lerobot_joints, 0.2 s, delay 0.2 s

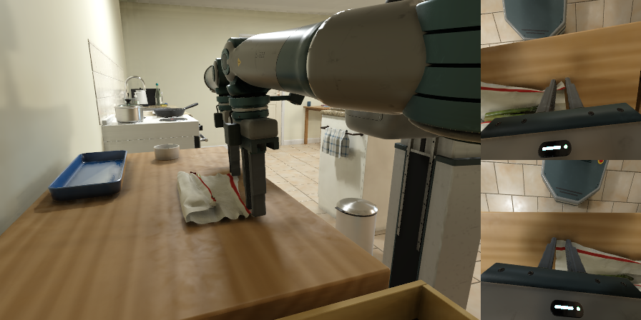R joints 85 19 -89 115 -92 92 -88, 477 -15 18, -5 -1 -100, -6 100 -1, 24. L joints 77 53 -79 128 87 -96 86, 462 250 21, -5 -1 -100, -20 98 0, 24. Torso joints 675. Base. Camera 539 742 235, -10 -96 -24, -99 11 -2
{"right_j1.pos": 85.0, "right_j2.pos": 19.4, "right_j3.pos": -89.3, "right_j4.pos": 114.8, "right_j5.pos": -92.1, "right_j6.pos": 91.5, "right_j7.pos": -88.0, "right_grip.pos": 19, "left_j1.pos": 77.2, "left_j2.pos": 53.3, "left_j3.pos": -78.9, "left_j4.pos": 128.3, "left_j5.pos": 87.2, "left_j6.pos": -95.7, "left_j7.pos": 85.5, "left_grip.pos": 19, "t1.pos": 675.0, "forward.pos": 0.0, "left.pos": 0.0, "turn_left.pos": 0.0}

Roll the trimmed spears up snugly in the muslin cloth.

{"right_j1.pos": 84.9, "right_j2.pos": 19.1, "right_j3.pos": -89.4, "right_j4.pos": 114.6, "right_j5.pos": -92.2, "right_j6.pos": 91.5, "right_j7.pos": -88.0, "right_grip.pos": 18, "left_j1.pos": 77.3, "left_j2.pos": 53.3, "left_j3.pos": -80.2, "left_j4.pos": 128.1, "left_j5.pos": 86.4, "left_j6.pos": -94.8, "left_j7.pos": 85.4, "left_grip.pos": 19, "t1.pos": 674.8, "forward.pos": 0.0, "left.pos": 0.0, "turn_left.pos": 0.0}
